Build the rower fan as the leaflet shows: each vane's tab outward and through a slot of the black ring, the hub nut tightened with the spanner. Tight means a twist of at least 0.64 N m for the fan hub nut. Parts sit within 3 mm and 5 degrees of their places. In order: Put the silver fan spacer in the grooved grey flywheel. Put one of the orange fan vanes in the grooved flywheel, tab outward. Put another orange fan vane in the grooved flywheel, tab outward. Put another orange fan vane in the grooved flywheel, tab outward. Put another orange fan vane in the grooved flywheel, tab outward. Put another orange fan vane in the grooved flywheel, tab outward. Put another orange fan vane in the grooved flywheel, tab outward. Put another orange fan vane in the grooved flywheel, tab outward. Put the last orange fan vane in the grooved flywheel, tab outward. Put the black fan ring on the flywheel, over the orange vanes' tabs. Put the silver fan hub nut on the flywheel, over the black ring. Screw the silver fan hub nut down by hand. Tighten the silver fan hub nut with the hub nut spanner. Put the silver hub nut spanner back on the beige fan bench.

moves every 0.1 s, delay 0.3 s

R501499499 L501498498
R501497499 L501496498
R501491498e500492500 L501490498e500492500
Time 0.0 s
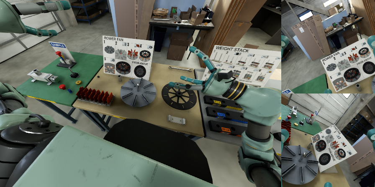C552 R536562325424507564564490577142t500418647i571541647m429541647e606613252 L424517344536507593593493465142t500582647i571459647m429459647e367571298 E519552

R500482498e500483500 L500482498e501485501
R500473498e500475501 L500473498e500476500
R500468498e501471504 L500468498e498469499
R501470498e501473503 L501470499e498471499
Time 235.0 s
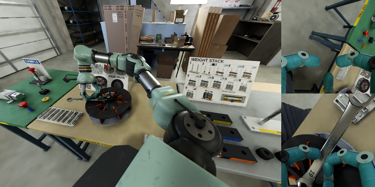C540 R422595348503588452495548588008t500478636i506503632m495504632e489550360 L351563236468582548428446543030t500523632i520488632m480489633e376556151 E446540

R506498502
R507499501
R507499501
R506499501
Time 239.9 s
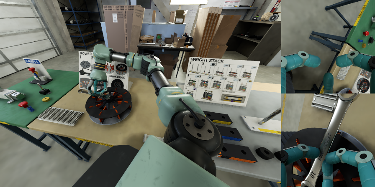C540 R428594358480586454536551578008t500475637i506501632m495502632e508552366 L350563236468582548428446543030t500523632i520488632m480489633e376556152 E446540

R501498500501492500500
R501499498500493500500
R502498498500495500500
hold
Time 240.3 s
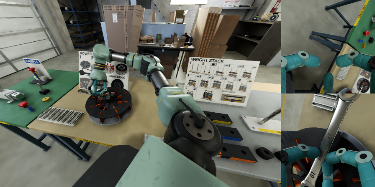C540 R428594358481587454534550580008t500475637i506501632m495502632e507552366 L350563236468582548428446543030t500523632i520488632m480489633e375556152 E446540

hold
hold
R500499499500499501500t500513491i490496492m509495493
R497499498500498501500t500512492i491496493m508496494
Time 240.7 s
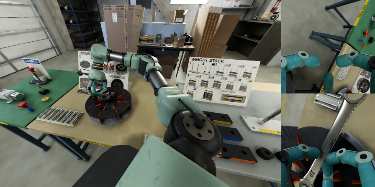C540 R428594357485587452528550582008t500476636i505502632m495503632e505552365 L351563236468582548428446543030t500523632i520488632m480489633e376556151 E446540

R493498497i492496494m507496494
R489497497500499500500t500511493m507496495
R487497498t500510493i493497495
R487495498m506496496
R490490499
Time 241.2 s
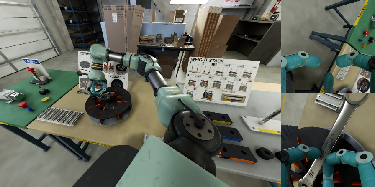C540 R426594356485586452526550582008t500477636i505502632m494503632e502552365 L350563236468582548428446543030t500523632i520488632m480489633e375556151 E446540

R493483499
R498475500m506496496
R504470501
R521474509502499500500
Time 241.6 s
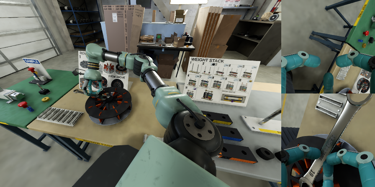C540 R422593356486586452526550582008t500477636i505503632m494504632e498551363 L351563236468582548428446543030t500523632i520488632m480489633e376556151 E446540

R540482518504499499500
R555491524506499498500t500509494i494497496
R560496525506499498500
R560500524506498498500
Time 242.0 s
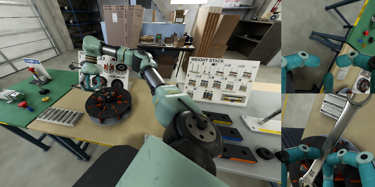C540 R423584357486587453526549583008t500477636i505503632m494504632e498545363 L351563236468582548428446543030t500523632i520488632m480489633e376556151 E446540

R559502524505498498500
R559503523506498498500
R560503524506499498500
R559503524506499498500
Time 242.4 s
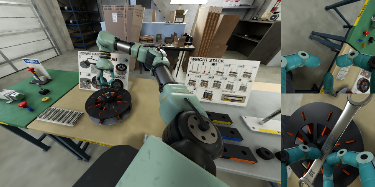C540 R443582366488591459526542587008t500477636i505503632m494504632e515544366 L350563236468582548428446543030t500523632i520488632m480489633e375556151 E446540

R559504525505498498500
R557504526506498498500
R557505527506498498500
R555505529506499498500
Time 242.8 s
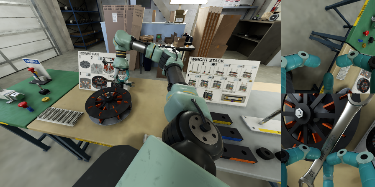C540 R465584376491594466525535590008t500477636i505503632m494504632e533545366 L350563236468582548428446543030t500523632i520488632m480489633e375556151 E446540

R555506531506499498500
R554506532506499498500
R553507533506498499500
R551507535506498499500
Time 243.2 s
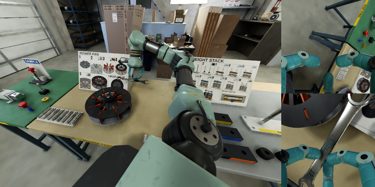C540 R486587386493596473524528593008t500477636i505503632m494504632e547547363 L350563236468582548428446543030t500523632i520488632m480489633e375556151 E446540

R550508536506498498500
R549510537507499498500
R548511538507499498500
R548513538507499499500
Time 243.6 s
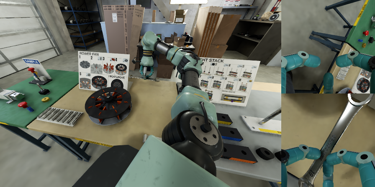C540 R506590399495598480522521595008t500477636i505503632m494503632e555549361 L350563236468582548428446543030t500523632i520488632m480489633e375556151 E446540

R547515538507498499500
R545519538507498498500
R543523537507499498500
R538528533507499498500
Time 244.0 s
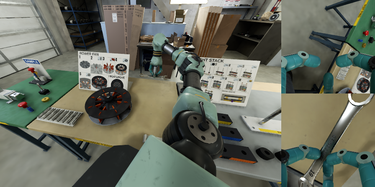C540 R524595414497599487521513597008t500477636i505503632m494503632e557551360 L350563236468582548428446543030t500523632i520488632m480489633e375556151 E446540

R532533527507499499500
R521534517506499499500
R511531509504499499500
R503524503
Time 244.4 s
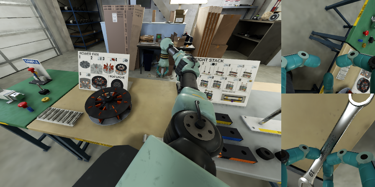C540 R540604428499600494520506598008t500477636i505503632m494503632e552553362 L350563236468582548428446543030t500523632i520488632m480489633e375556151 E446540

R500517500
R499512499501500500500
R500509498
R500508499
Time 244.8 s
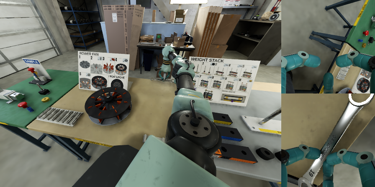C540 R546617433500600499518501598008t500477636i505503632m494503632e549558363 L350563236468582548428446543030t500523632i520488632m480489633e375556151 E446540

R500507498
R499505498
hold
hold
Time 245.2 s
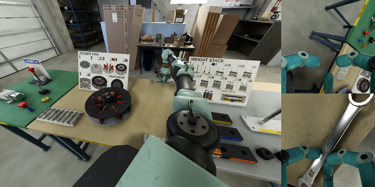C540 R546621433500600500518500598008t500477636i505503632m494504632e550559363 L350563236468582548428446543030t500523632i520488632m480489633e375556151 E446540

Rm506494495
R500500499
hold
hold
